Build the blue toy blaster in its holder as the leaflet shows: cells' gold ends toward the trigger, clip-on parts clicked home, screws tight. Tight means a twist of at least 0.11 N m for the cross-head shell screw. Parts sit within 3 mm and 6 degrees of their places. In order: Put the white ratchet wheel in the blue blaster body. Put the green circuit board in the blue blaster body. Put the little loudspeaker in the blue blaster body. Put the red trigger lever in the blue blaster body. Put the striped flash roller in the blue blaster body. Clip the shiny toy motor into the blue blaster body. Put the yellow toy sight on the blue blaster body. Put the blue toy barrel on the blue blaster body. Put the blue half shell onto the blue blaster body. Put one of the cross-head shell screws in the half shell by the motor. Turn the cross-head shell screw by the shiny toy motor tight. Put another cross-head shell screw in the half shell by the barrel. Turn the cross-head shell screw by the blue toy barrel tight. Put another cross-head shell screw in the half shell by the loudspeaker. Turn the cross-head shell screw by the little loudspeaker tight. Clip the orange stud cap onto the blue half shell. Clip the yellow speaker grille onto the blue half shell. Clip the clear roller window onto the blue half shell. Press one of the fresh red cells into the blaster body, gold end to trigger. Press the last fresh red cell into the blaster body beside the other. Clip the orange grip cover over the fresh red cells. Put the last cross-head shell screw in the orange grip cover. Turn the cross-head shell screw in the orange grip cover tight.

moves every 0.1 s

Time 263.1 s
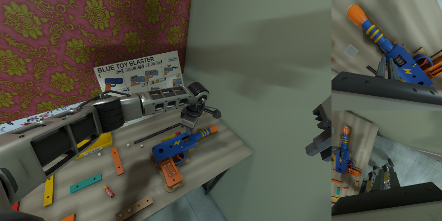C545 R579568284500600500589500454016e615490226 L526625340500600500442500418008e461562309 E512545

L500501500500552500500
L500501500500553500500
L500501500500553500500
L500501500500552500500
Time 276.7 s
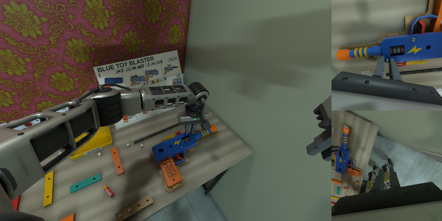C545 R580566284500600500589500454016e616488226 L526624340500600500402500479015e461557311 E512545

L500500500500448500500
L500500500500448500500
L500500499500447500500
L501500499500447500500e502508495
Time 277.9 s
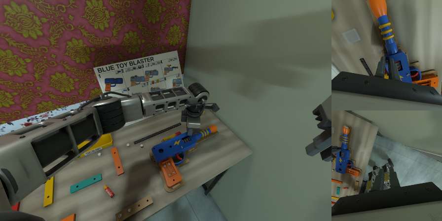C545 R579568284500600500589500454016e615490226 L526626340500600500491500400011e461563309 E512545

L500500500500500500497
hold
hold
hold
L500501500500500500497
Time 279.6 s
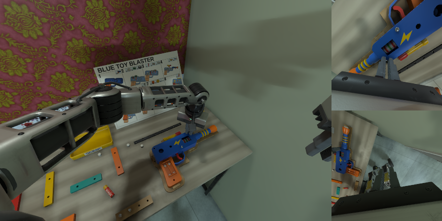C545 R579568284500600500589500454016e615490226 L525626339499600500414500551008e461557311 E512545

L501500501500553499500
L502500501500553499500
L502500501501553499500
L502500500500552499500
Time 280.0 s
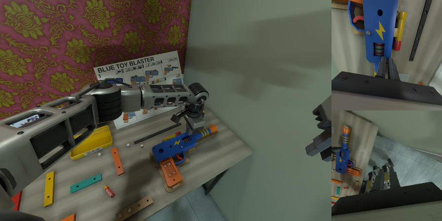C545 R579568284500600500589500454016e615490226 L525626340500600500477500597008e461555312 E512545

L502501500500552500500
L502500500500553500500
L502500500500553499500
L502500499500553499500
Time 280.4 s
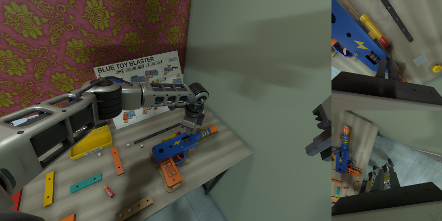C545 R579568284500600500589500454016e615490226 L525626340500600500554500584008e461554313 E512545

L502500499500552499500
L502500499500552500500
L501500498500553500500
L501500498499553500500
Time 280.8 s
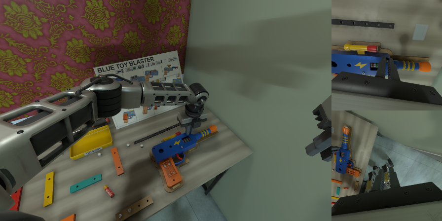C545 R579568284500600500589500454016e615490226 L525626340500600501598500520008e461552313 E512545

L501500498499553500500
L501500498499552500500
L501500498500552500500
L501500498500553500500
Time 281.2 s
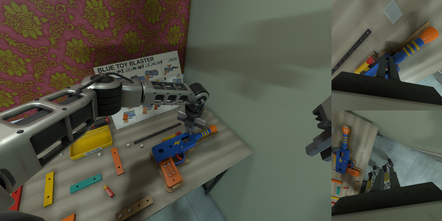C545 R579568284500600500589500454016e615490226 L526626340500600501583500444008e461551313 E512545

L500499498499549500500
L500499499499530500500
L500499499500511500500
hold
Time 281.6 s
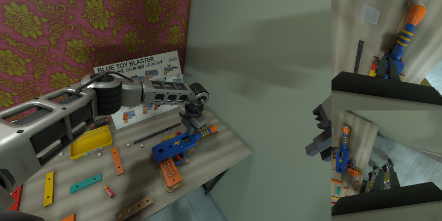C545 R579568284500600500589500454016e615490226 L525626340500600500557500418008e461550313 E512545

L500500499
L500500499499499500507
hold
L500500499500500500500
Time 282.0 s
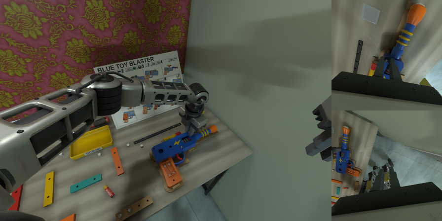C545 R579568284500600500589500454016e615490226 L526626339500600500557500418015e461550313 E512545

hold
hold
hold
L500500501500496500500
L500500500500478500500
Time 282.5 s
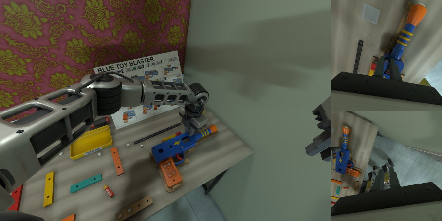C545 R579568284500600500589500454016e615490226 L525626340500600500559500419015e461550313 E512545

L500500499500458500500
L500500500500449500500
L500500500500448500500
L500500500500448500500
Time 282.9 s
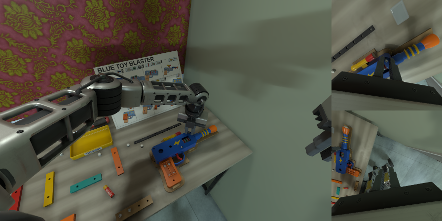C545 R579568284500600500589500454016e615490226 L525626339500600500597500476015e461551313 E512545

L500500500500448500500
L500500500500447500500
L501501500500447500500
L500501500500448500500
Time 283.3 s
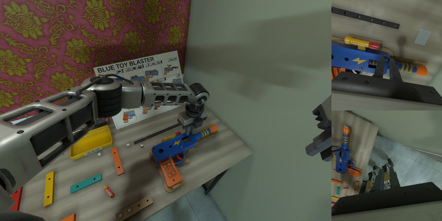C545 R579568284500600500589500454016e615490226 L526626339500600500585500553015e461552313 E512545

L500500500500448500500e498507499
L500500500500448500500e498507498
L500500500500447500500
L500500501500447500500
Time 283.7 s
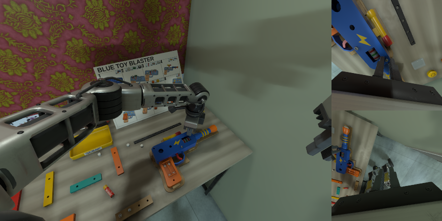C545 R579568284500600500589500454016e615490225 L526626339500600500521500598015e461554312 E512545

L500500500500448500500
L500499500500448500500
L500500500501448500500
L500501500501448500500
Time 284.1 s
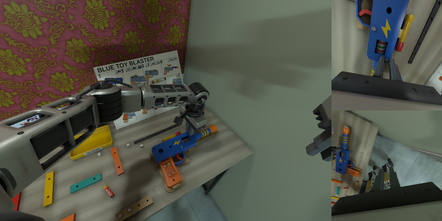C545 R579568284500600500589500454016e615490225 L526626340500600500445500583015e461556312 E512545

L500500499500447500500
L500500500500447500500
L501500500500448500500
L500500500500448500500
